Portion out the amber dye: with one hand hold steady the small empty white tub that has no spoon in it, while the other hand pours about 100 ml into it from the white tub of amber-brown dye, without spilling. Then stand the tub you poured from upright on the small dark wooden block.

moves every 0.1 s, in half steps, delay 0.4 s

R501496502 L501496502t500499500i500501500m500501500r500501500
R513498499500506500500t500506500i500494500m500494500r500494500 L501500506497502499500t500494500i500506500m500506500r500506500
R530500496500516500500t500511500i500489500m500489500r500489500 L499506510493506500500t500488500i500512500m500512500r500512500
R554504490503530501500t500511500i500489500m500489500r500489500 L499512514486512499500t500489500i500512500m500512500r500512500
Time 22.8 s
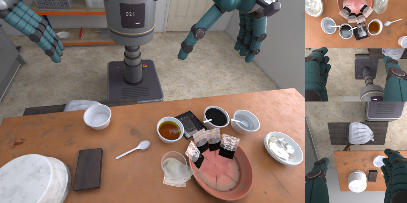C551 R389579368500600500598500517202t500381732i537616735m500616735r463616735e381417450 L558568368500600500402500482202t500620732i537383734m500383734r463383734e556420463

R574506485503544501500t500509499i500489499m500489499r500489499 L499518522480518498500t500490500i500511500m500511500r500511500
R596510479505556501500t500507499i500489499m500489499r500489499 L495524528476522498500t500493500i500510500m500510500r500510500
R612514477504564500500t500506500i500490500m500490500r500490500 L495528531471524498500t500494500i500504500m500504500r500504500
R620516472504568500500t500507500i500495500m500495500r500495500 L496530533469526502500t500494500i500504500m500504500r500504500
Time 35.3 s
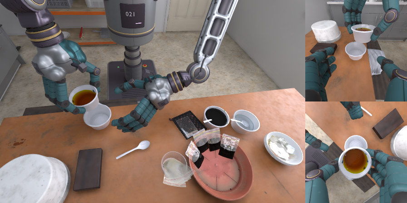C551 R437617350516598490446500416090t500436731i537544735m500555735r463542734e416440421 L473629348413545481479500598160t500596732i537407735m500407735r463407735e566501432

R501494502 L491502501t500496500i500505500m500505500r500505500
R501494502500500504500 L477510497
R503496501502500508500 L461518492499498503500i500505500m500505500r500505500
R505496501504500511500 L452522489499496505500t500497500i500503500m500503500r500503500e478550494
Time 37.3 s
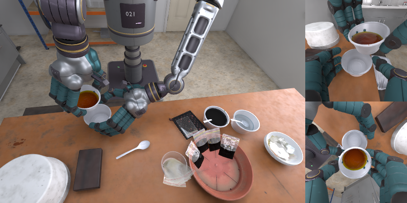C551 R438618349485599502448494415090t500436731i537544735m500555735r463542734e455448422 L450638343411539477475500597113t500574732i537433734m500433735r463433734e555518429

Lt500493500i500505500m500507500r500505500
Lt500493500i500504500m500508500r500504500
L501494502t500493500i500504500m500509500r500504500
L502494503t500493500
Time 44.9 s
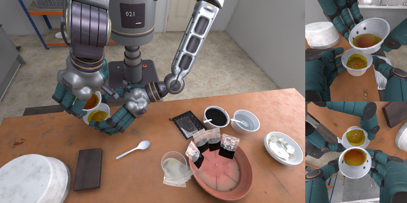C551 R438617349467593517449498414090t500436731i537544735m500555735r463542734e467464420 L450638343411539477475500597102t500571732i537443735m500441735r463442735e555518429

Li500500499m500501500r500500499
hold
Lt500498500i500497500m500499500r500497500
Lt500496500i500502500m500504500r500503500
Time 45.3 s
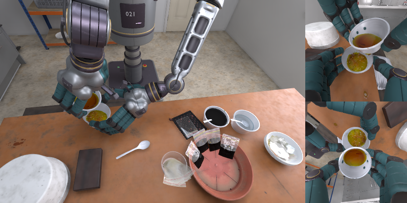C551 R438618349467593517449498414090t500436731i537544735m500555735r463542734e467464420 L450638343411539477475500597101t500571732i537443735m500441735r463442735e555518429

Lt500497500r500502500
hold
Lt500499500
hold
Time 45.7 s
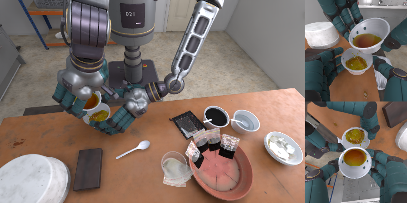C551 R438618349467593517449498414090t500436731i537544735m500555735r463542734e467464420 L450638343411539477475500597103t500571732i537441734m500440735r463441734e555518429

Lm500502500
hold
hold
Lt500500499
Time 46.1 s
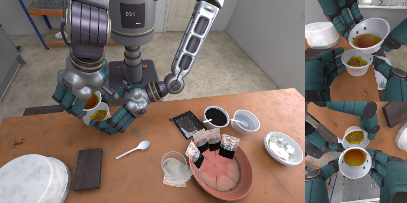C551 R438618349467593517449498414090t500436731i537544735m500555735r463542734e467464420 L450638343411539477475500597100t500569732i537443734m500441735r463443734e555518429

hold
hold
hold
Lt500499500r500501500
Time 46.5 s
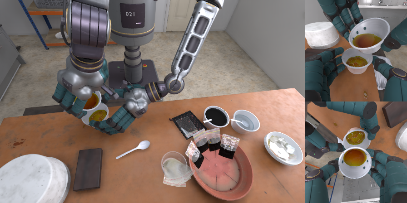C551 R438617349467593517449498414090t500436731i537544735m500555735r463542734e467464420 L450638343411539477475500597100t500569732i537443734m500441735r463443734e555518429

hold
hold
hold
hold
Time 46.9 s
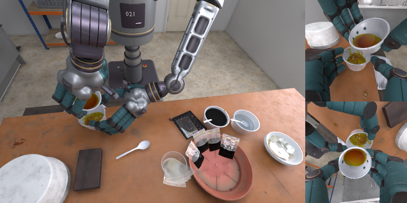C551 R438617349467593517449498414090t500436731i537544735m500555735r463542734e467464420 L450638343411539477475500597100t500570731i537443734m500442735r463443734e555518429

hold
hold
hold
hold
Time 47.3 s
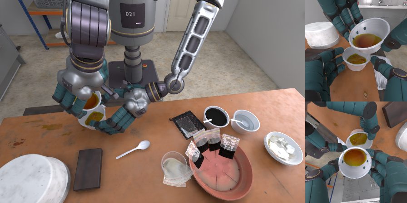C551 R438617349467593517449498414090t500436731i537544735m500555735r463542734e467464420 L450638343411539477475500597099t500570731i537443734m500442735r463443734e555518429

hold
hold
hold
hold
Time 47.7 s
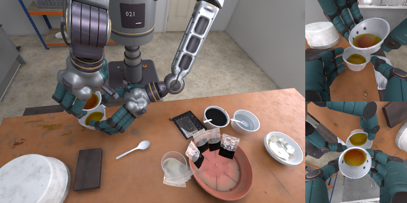C551 R438618349467593517449498414090t500436731i537544735m500555735r463542734e467464420 L450638343411539477475500597099t500570731i537443734m500442735r463443734e555518429

hold
hold
hold
hold
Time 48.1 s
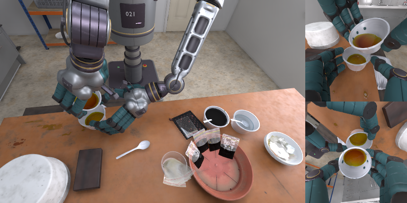C551 R438618349467593517449498414090t500436731i537544735m500555735r463542734e467464420 L450638343411539477475500597099t500570731i537443734m500442735r463443734e555518429

hold
hold
hold
hold
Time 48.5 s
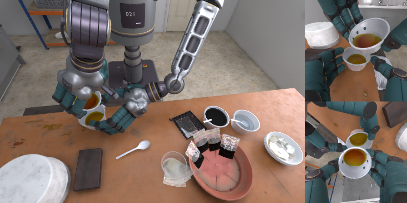C551 R438617349467593517449498414090t500436731i537544735m500555735r463542734e467464420 L450638343411539477475500597099t500570731i537443734m500442735r463443734e555518429

hold
hold
hold
hold
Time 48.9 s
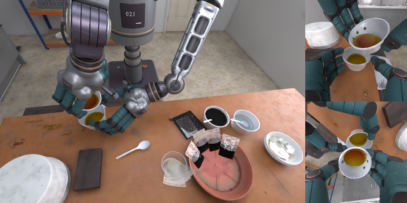C551 R438617349467593517449498414090t500436731i537544735m500555735r463542734e467464420 L450638343411539477475500597099t500570731i537443734m500442735r463443734e555518429

hold
hold
hold
hold
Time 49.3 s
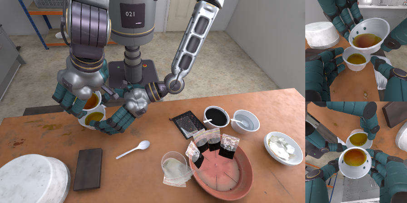C551 R438618349467593517449498414090t500436731i537544735m500555735r463542734e467464420 L450638343411539477475500597099t500570731i537443734m500442735r463443734e555518429

hold
hold
hold
hold
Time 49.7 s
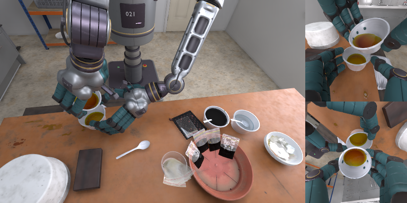C551 R438618349467593517449498414090t500436731i537544735m500555735r463542734e467464420 L450638343411539477475500597099t500570731i537443734m500442735r463443734e555518429

hold
hold
hold
hold
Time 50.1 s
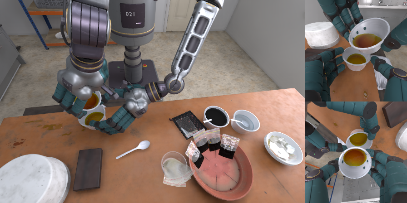C551 R438617349467593517449498414090t500436731i537544735m500555735r463542734e467464420 L450638343411539477475500597099t500570731i537443734m500442735r463443734e555518429

hold
hold
hold
hold
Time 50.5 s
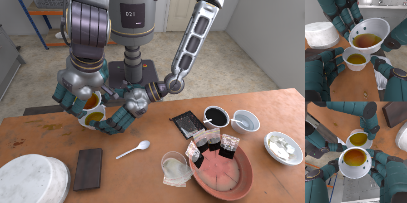C551 R438617349467593517449498414090t500436731i537544735m500555735r463542734e467464420 L450638343411539477475500597099t500570731i537443734m500442735r463443734e555518429

hold
hold
hold
hold
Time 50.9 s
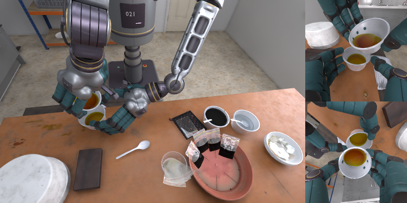C551 R438617349467593517449498414090t500436731i537544735m500555735r463542734e467464420 L450638343411539477475500597099t500570731i537443734m500442735r463443734e555518429

hold
hold
hold
hold
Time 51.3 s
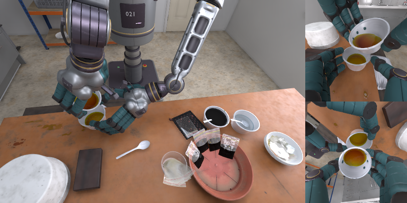C551 R438617349467593517449498414090t500436731i537544735m500555735r463542734e467464420 L450638343411539477475500597099t500570731i537443734m500442735r463443734e555518429

hold
hold
hold
hold
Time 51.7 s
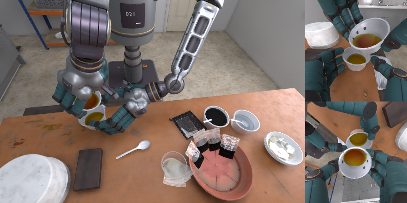C551 R438618349467593517449498414090t500436731i537544735m500555735r463542734e467464420 L450638343411539477475500597099t500570731i537443734m500442735r463443734e555518429

hold
hold
hold
hold
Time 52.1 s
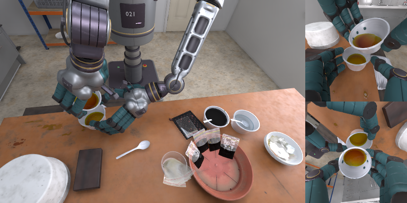C551 R438617349467593517449498414090t500436731i537544735m500555735r463542734e467464420 L450638343411539477475500597099t500570731i537443734m500442735r463443734e555518429

hold
hold
hold
hold
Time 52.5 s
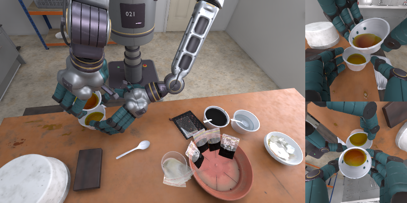C551 R438617349467593517449498414090t500436731i537544735m500555735r463542734e467464420 L450638343411539477475500597099t500570731i537443734m500442735r463443734e555518429

hold
hold
hold
hold
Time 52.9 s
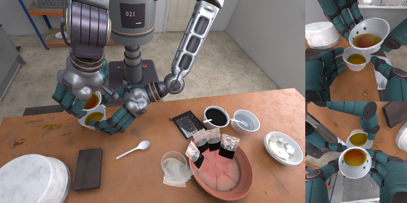C551 R438618349467593517449498414090t500436731i537544735m500555735r463542734e467464420 L450638343411539477475500597099t500570731i537443734m500442735r463443734e555518429

hold
hold
hold
hold
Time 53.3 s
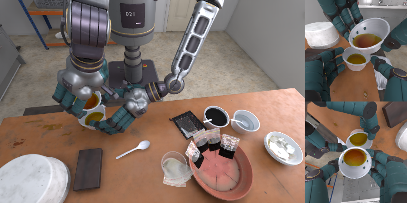C551 R438617349467593517449498414090t500436731i537544735m500555735r463542734e467464420 L450638343411539477475500597099t500570731i537443734m500442735r463443734e555518429

hold
hold
hold
hold
